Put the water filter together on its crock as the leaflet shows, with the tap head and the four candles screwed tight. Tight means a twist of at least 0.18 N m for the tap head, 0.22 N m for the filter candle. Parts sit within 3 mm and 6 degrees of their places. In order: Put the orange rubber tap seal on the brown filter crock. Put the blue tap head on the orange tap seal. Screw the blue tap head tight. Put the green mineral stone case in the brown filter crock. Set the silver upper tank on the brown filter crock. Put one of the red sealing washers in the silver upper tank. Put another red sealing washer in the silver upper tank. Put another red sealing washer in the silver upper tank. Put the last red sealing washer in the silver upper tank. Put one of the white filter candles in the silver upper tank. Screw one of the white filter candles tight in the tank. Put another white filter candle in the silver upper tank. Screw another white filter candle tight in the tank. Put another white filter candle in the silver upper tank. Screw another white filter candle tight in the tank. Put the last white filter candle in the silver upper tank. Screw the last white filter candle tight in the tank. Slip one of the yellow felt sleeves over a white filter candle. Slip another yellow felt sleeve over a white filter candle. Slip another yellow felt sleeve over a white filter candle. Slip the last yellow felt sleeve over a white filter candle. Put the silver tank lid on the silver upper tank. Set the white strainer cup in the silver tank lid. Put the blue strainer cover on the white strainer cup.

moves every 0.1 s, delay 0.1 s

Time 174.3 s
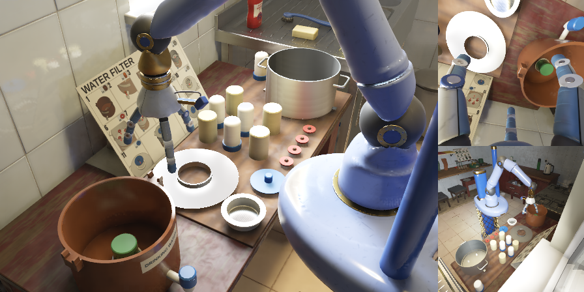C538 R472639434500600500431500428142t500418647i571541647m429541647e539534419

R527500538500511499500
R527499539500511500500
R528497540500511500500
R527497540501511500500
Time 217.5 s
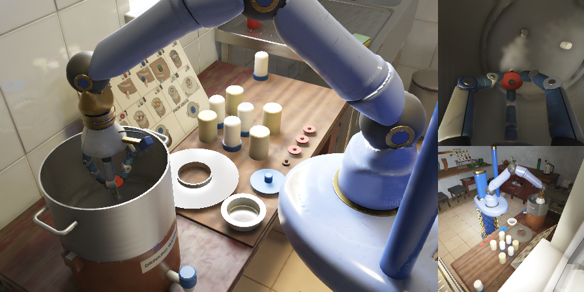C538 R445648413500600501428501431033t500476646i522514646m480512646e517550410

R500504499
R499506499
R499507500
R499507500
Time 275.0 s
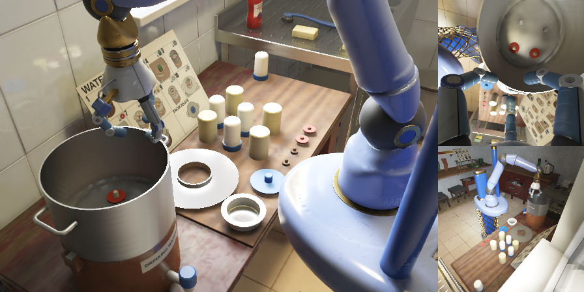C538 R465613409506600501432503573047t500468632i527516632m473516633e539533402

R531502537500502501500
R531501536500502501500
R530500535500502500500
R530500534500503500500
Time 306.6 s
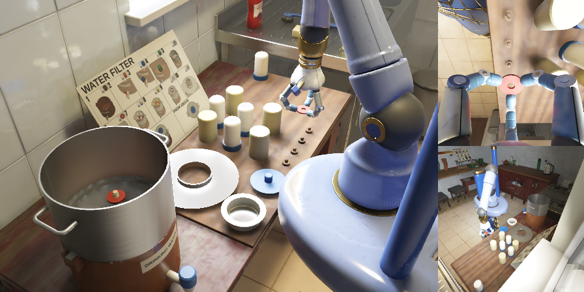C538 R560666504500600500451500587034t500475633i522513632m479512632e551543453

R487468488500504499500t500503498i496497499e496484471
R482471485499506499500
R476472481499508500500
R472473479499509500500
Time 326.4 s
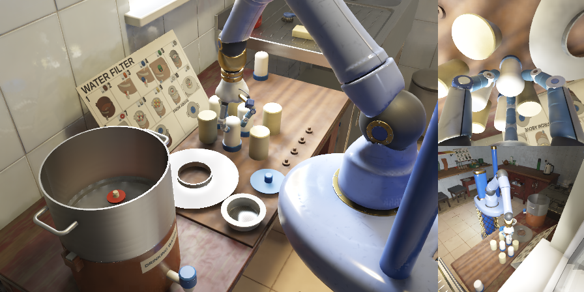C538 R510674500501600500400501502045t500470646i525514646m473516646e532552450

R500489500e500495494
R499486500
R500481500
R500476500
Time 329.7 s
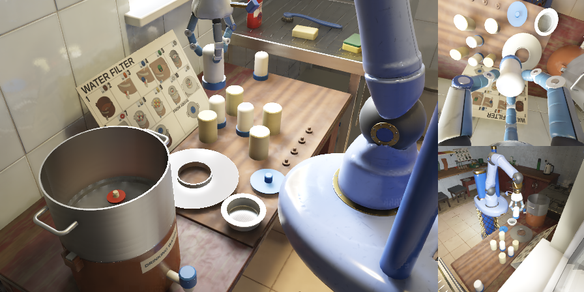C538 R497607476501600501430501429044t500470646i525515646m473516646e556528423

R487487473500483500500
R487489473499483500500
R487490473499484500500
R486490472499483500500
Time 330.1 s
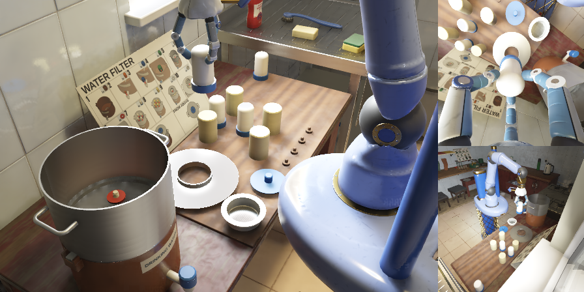C538 R491602464501600501451501413044t500470646i525515646m473516646e557527419

R485490471500483500500
R485491472500484500500
R485491473499484500500
R485493473499483500500
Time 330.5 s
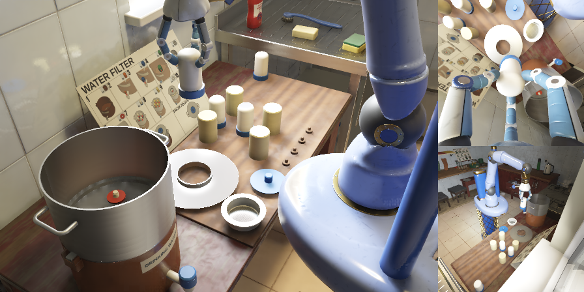C538 R485598452501600501475501403044t500470646i525515646m473516646e557527417

R484495472499483500500
R481496470499483501500
R478497470500483501500
R477498470500483500500e484505494
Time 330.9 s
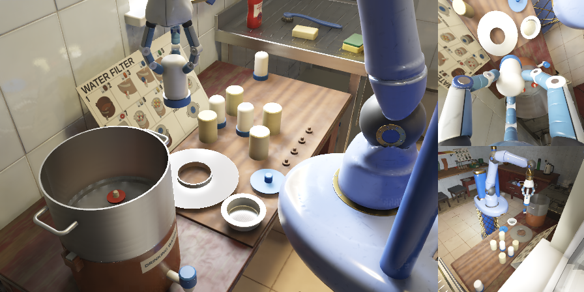C538 R477595439500600500501500400044t500470646i525515646m473516646e554528415

R476499470499484500500
R476500469499484501500
R476501469499483501500
R475501469500483500500
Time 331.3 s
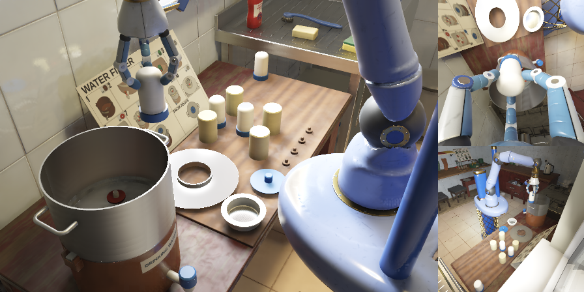C538 R467595426500600500526500403044t500470646i525515646m473516646e547530413

R474502468500483500500
R473501469499483501500
R473500470499483501500
R473501470499483501500
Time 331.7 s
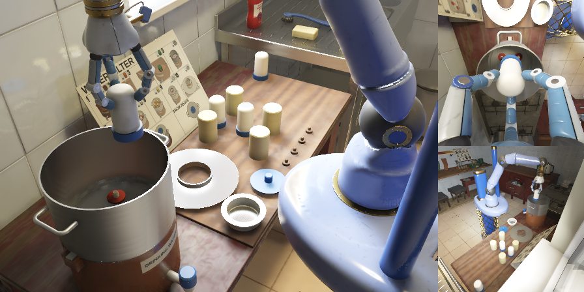C538 R455596412501600500550500414044t500470646i525515646m473516646e536535411

R475505471499484501500
R478514477500485501500
R480522484500487501500
R483527491500490501500
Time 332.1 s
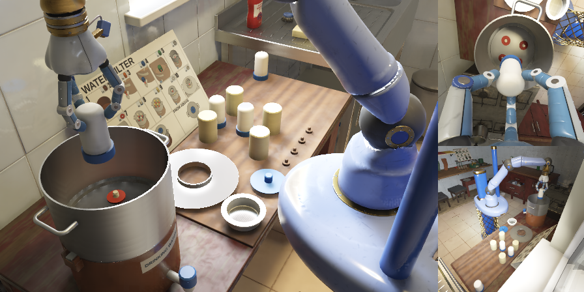C538 R444599399500600500570499429044t500470646i525515646m473516646e524543408

R486529497499492501500
R488529498499493501500
R488529497500493501500
R490528498500494500500
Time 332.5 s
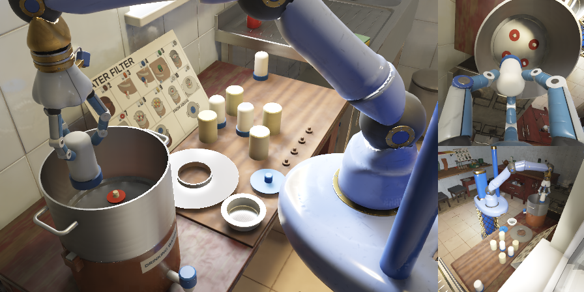C538 R437612397500600499579499439044t500470646i525515646m473516646e518549408

R493528499500495500500
R496526501
R499523502500499501500
R501518502
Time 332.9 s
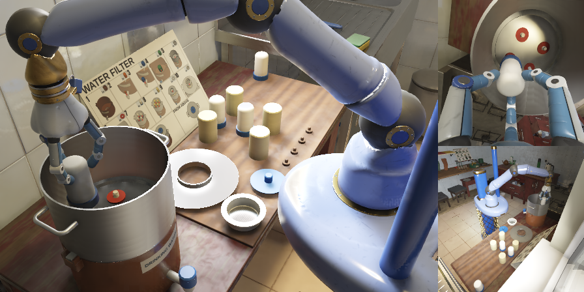C538 R434624396500600499584499445044t500470646i525515646m473516646e514554408

R502514501t501509497i487492495m514493494
R502510500
R501507499
R500504500
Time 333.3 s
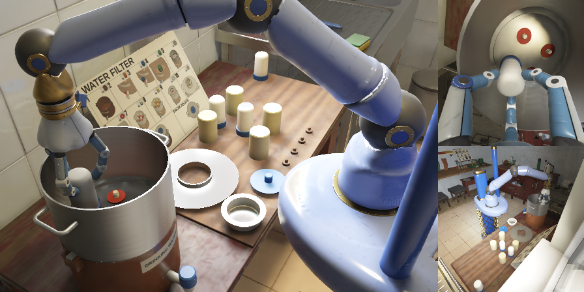C538 R434632396500600499584500445044t500470646i525515646m474516646e513554409

R499502500
hold
hold
hold
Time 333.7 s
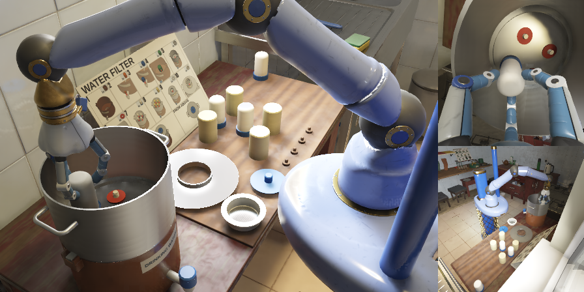C538 R434633396500600499584500445044t500470646i525514646m474516646e513555409

hold
R500500500
R500501499
R499501499
R499501499
R500501500t501510497i486494495m513493495
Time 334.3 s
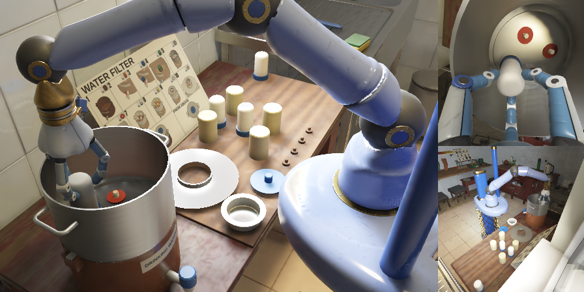C538 R434634396500600499584500445044t500470646i525514646m474516646e513555409

R500501500
R500502500
hold
R499501500
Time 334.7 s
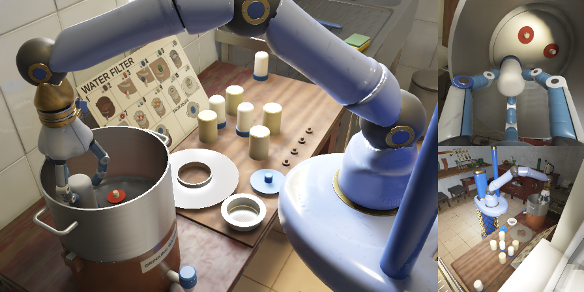C538 R433635396499600499584500445044t500470646i525515646m474516646e512555408

hold
hold
Rt501508498i486492495
Rt501508498i487492495m512494496
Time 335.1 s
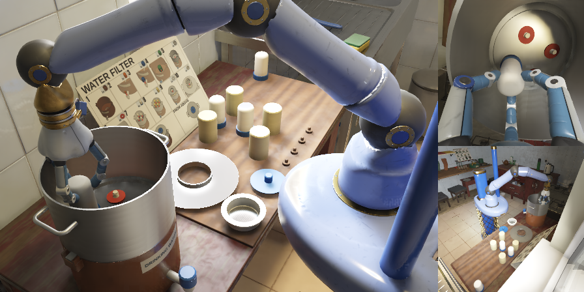C538 R433635396499600499584500445040t500472646i523514645m475515645e512556408

hold
R500500501
hold
R500500501500505500500
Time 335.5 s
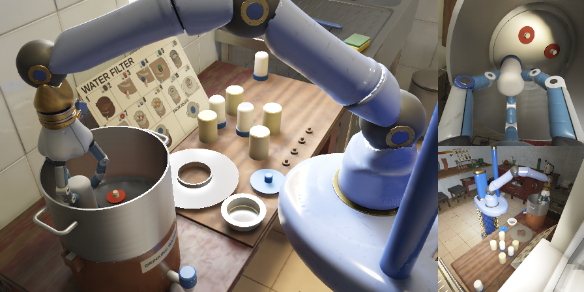C538 R433635396499600499584500445040t500472646i523514646m476515645e512556408

R500500501500510500500
R500500500500513499500
R500499499500515499500e500500493
R501499499500515500500
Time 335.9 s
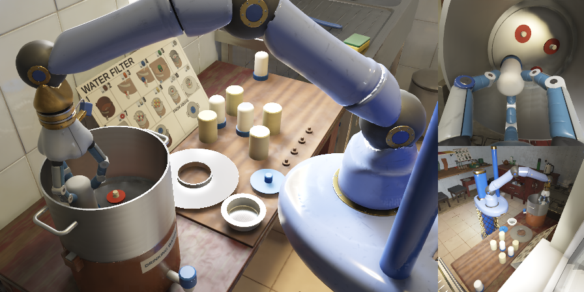C538 R433636396500600499574500433040t500472646i523514646m476515645e512556408

R501499499500513500500
R501499500500512500500
R500500500500509500500
R500499500500505500500
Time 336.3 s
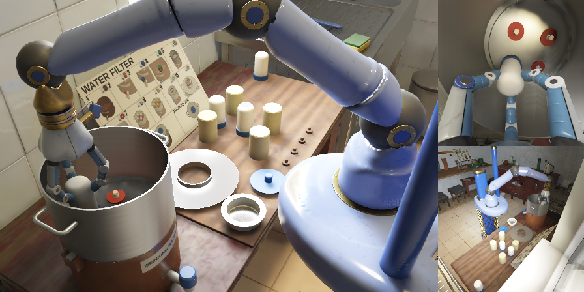C538 R433636396500600499559500419040t500472646i523514646m476515645e512555406

Rt501509496
hold
hold
R501500500500501500500
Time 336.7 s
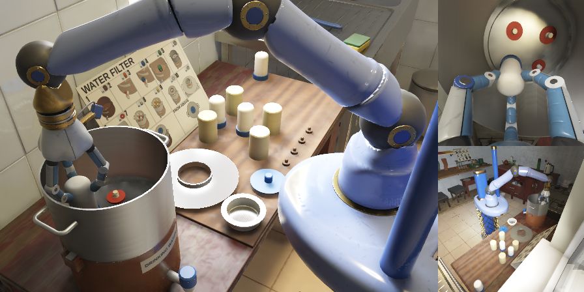C538 R433636396500600499557500418040t500472646i523514646m476515645e512555406

R501501500500502500500
R501501500500503500500
R501500500500504500500
R501500500
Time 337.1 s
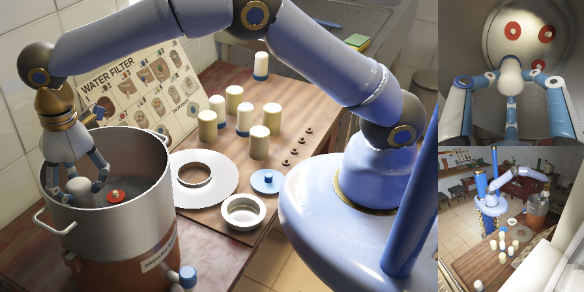C538 R434636396500600500554500416040t500472645i523514646m476515645e512555405

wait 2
Rt500504499i493496498m506497499
Rt500501500i500500501m501500500
Rt500499500i501500500m499500500
Rt500499500i501501500m499501500
Rt500498499i502501499m499501499
Rt500498500m498501500
Rt500498500m498501500
R500500500t500499500m499501500
R500498500500497500500t500499500i503501500m499500500
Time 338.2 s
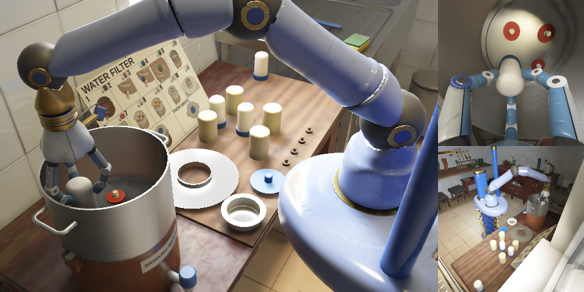C538 R434636396500600499553500415047t500468646i526516646m473517646e512555405

R500496499501492500500t500498501m499500501
R500492499501487500500i503501501m498500501
R500489499500483500500
R500488500500482500500
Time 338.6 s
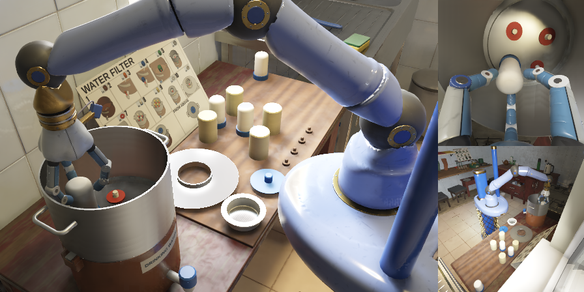C538 R434635395500600500562500422051t500466646i529516646m471517646e512555406

R499487499500482500500
R499489500500482500500
R500494501500483500500
R501498502500488500500
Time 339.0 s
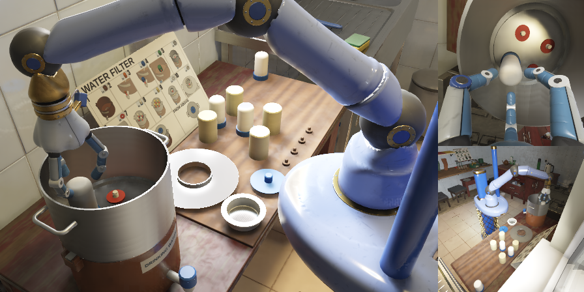C538 R433629395500600500581500442052t500466647i530517647m471517647e513555407

R500500500500494500500
R500500500
hold
hold
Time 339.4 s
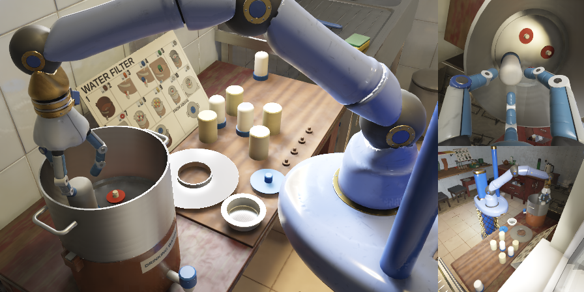C538 R433629395500600500588500452052t500466647i530517647m471517647e513555408

R500500500500495500500t500506500i495497500m505497500
R500500501500489500500t500511500i490494500m510494500
R500500501500488500500t500512500i489494500m510494500
R501501500500491500500t500504499i495497499m504497499
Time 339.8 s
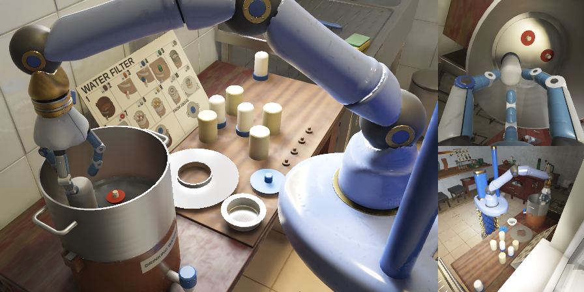C538 R433629396500600500592500461038t500474647i524513647m477514647e513555408

R500502500500494500500t500512495i485492493m514492493
R500503500500496500500t500501500i499499500m501499500
R500504500t500508498i490495496m509495496
R500504500t500496502i504502503m496503503
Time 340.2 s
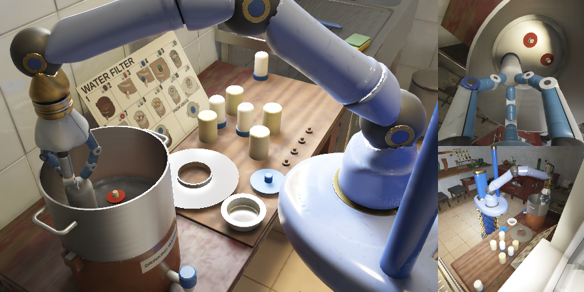C538 R433630396500600500595500469019t500482645i515508644m485509644e512555409

R500504500t500503499i496498499m504498499
R500505500t500496502i505503503m496502503
Ri506504503m495503503
R500505500i507505504m495504504
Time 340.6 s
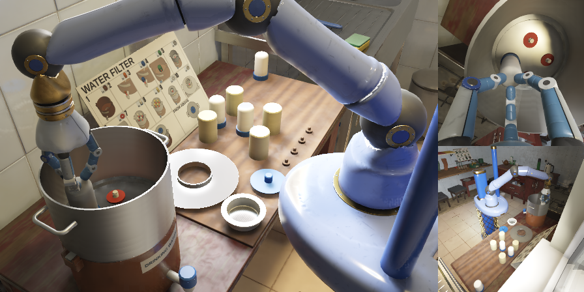C538 R433631396500600500595500469017t500482645i513507644m486508644e512555409

Rt500497501m494504504
Rt500498501i506504503m493505505
R500505500500502500500m492506505
R500505500500511500500t500501500
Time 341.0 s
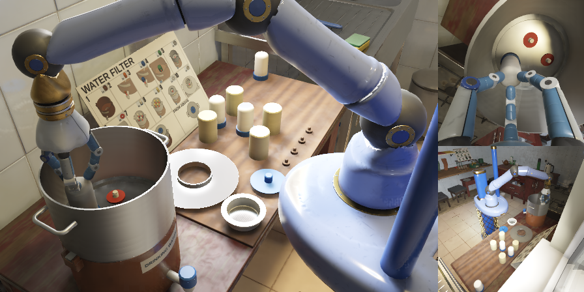C538 R433631395500600500595500469024t500479647i520511648m486507644e513555409

R500505500500523499500i499499500m490507506
R500505500500536499500i497498499
R499506500501547500500m489506506
R499506500501552500500i498499499m488505505
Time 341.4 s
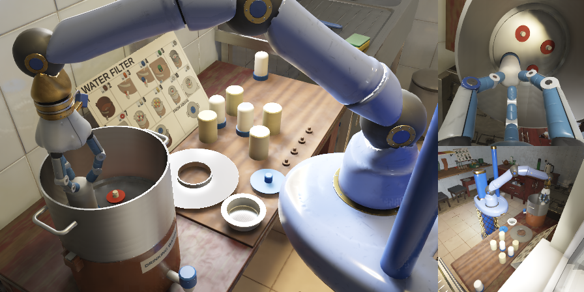C538 R434630396500600499574500433025t500479647i519511648m486511646e513555408

R499507500501552499500e499502486
R499507500501552499500m487503505
R499506500501553499500m486502505
R499506502500552499500
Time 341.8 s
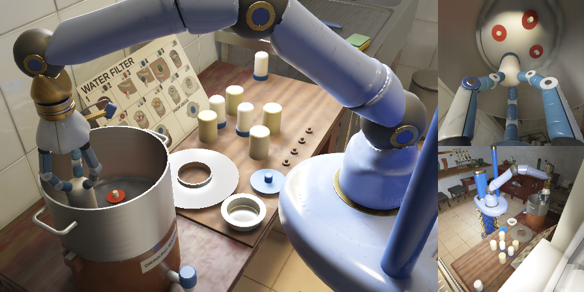C538 R434630395499600500505500400025t500480647i518511647m485512646e514554403

R499506502500552499500m486502504
R500506502501553499500m488501504
R500506501501553498500
R499504501500553499500m505498498
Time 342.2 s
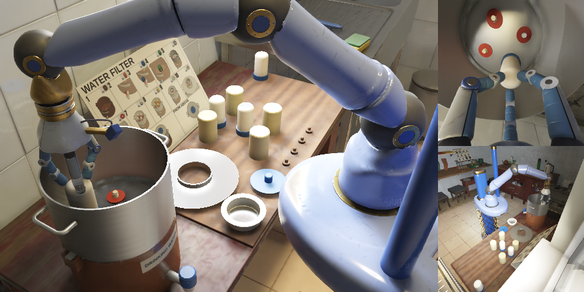C538 R434631395500600500433500426033t500480647i520510647m472513650e514554399

R499503501500552500500i497500500m510497496
R499503501501552500500e500503487
R499503501501552500500i495501499m508497497e499504487
R499503501501553500500i494501499m508497497e499504489
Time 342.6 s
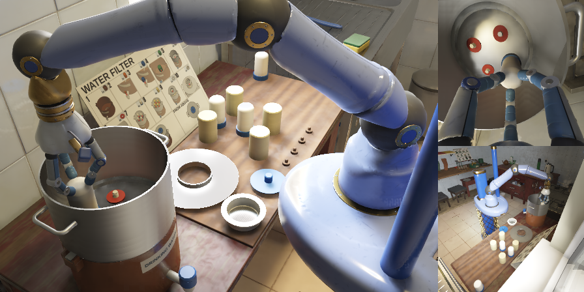C538 R434631394501600500400501494030t500480647i521509647m477512648e514555395

R500503501500553500500i493502499m508497497e499504490
R500503501500552500500m508498498
R500503501501552500500i492502498m508498497
R500503501501552499500i491502498m509498497
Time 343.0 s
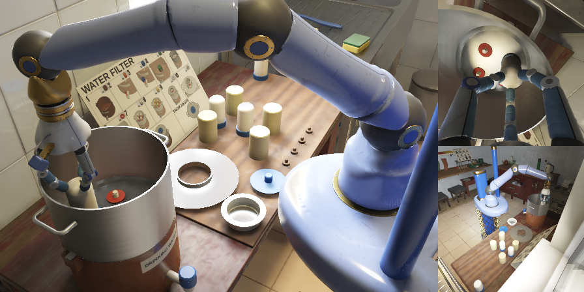C538 R434631394500600500426500567029t500480647i522509647m479511647e514556391

R501503500500553499500i490502498m509498497
R501503501500553500500i489502498m510497497
R501503501500553500500
R501503501500552500500i488502497m510497497
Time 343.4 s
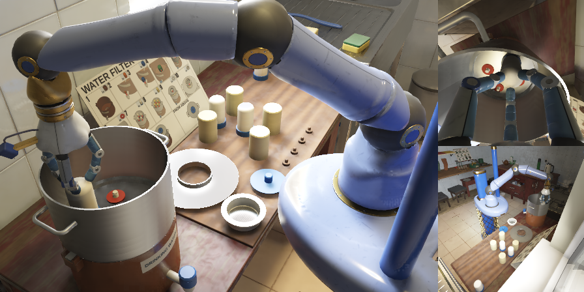C538 R433631394500600500495500600029t500480647i522510648m480510647e514558387

R500503501500552499500i487502497m511498497
R500503500500552499500i486502496m511498496e497508488
R500503500500550500500
R500503500501542500500i486501496m512499496
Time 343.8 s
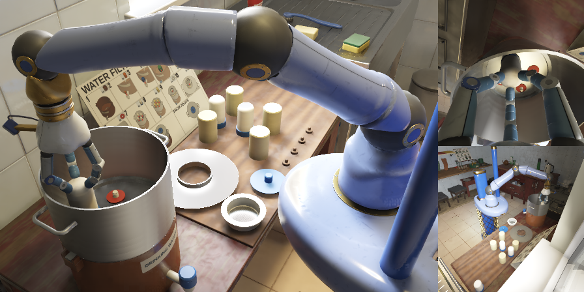C538 R433631395500600500566500575028t500479647i520511648m480510647e513560383

R500503501500530500500m513499495
R500503500500516500500i486500495
Ri486499495m514499495
Rt500501499
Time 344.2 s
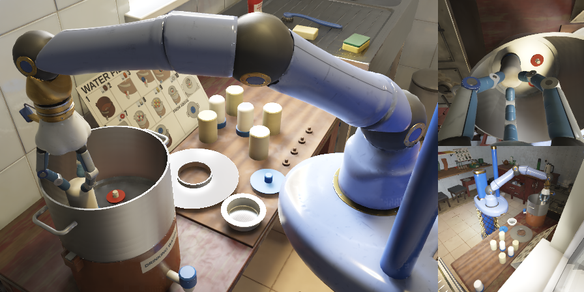C538 R433631395500600500589500546028t500479647i519512647m480510647e513561381

Rm515499495
R500502500
R500500500i485498494m516499494
R500499500
R501498500i485497494m516499494
R501497500500499500500
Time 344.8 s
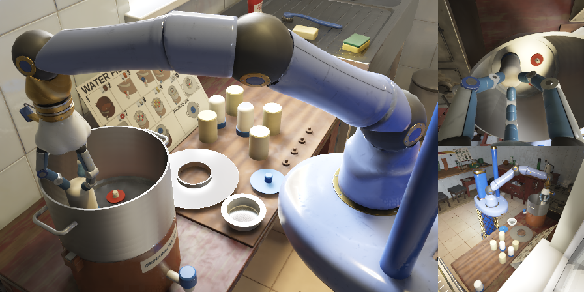C538 R433631395500600500589500546025t500480646i516513647m484512646e513561381

R500498500500490500500t500500501i496497498m501499500
R500499500500478500500i507502503m492502504
R500500500500464500500i509502504m491502504
R500499500500454500500i509500504m492500503
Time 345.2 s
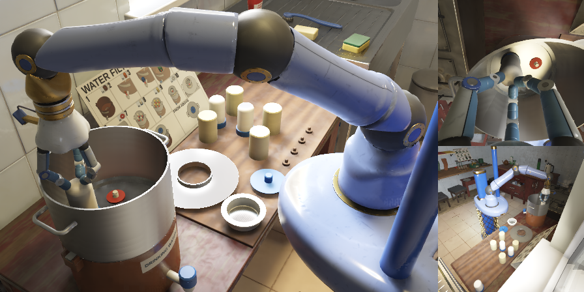C538 R433630395500600500576500565018t500480647i510510644m489511645e514560382

R500499501499450500500i506499502m495499501
R500499501499449500500
R500499500500449500500e500498506
R500499500500449500500
